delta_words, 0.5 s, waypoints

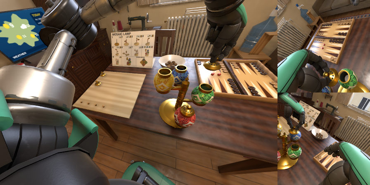R 434 129 133, -36 92 13, -12 -19 98, 96, tips 15 -12 123, 21 106 124, 4 106 125, -13 107 122, -28 104 102. L 223 157 277, 0 100 0, -82 -1 -58, 7, tips 15 -36 124, 24 -59 125, 6 -58 125, -10 -42 56, -22 -42 51. Base. Head 35 37. Camera 475, -8 72 69, 99 11 0

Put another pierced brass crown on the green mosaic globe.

R left 1 away 1t500500500 L right 20 down 67 near 3 tipaway 0 close 7t501490497i499506498m500504498r500500500l501500501 B500500499 E497498
